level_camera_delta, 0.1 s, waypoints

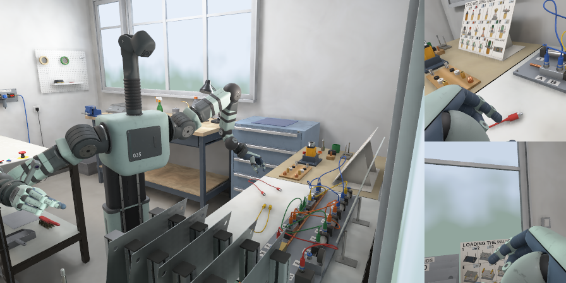R -361 313 628, 91 41 2, 23 -46 -86, 17, tips 12 19 105, 13 60 105, 5 37 62, -8 34 55. L 242 519 1419, 34 79 -51, -84 0 -55, 16, tips 13 -19 104, 13 -59 105, 6 -36 62, -8 -34 55. Base. Camera 632, 0 25 97, 100 1 0

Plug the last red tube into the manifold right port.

R500501499499500501499t500500500i499500500m500500500r500500500 L496562500500531500501t500500500i500500500m500500499r500500500 B500499501
